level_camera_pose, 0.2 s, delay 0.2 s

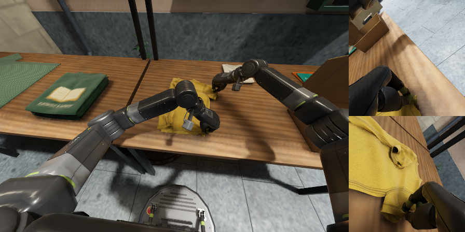R 232 445 512, 6 98 17, -80 -5 60, 0, tips 7 49 121, 21 47 124, 6 45 64, -10 41 56, -22 41 51. L 129 453 252, -2 100 0, -99 -2 16, 0, tips 8 -45 124, 18 -46 124, 6 -45 64, -10 -41 57, -21 -41 51. Base. Camera 1292, -1 79 61, 100 2 0
R558611378506598517420495560000t500500500i500500500m500500500r500500500l500500500 L532613313498600500401498516000t500500500i500500500m500500500r500500500l500500500 B500500500

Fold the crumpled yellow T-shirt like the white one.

R559607379506598517418495557000t509511496i499489495m500501499r500502499 L532611313500600500401500516000t509481493i503514493m500500499r500498499l500499499
